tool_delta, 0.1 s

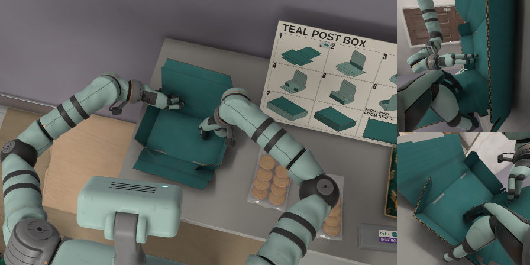R 50 1386 640, 30 95 -12, -87 32 37, 72, tips 13 -3 105, 17 84 105, 3 80 105. L -72 1354 756, 59 62 51, -77 25 59, 25, tips 13 -13 91, 13 -65 92, 5 -36 62. Base. Camera 1413, 0 90 43, 100 0 0

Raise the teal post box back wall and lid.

R500500505502500500498t500501500i500498501m500499500 L505498496501501502499t501500500i500500500m500500500 B500500500
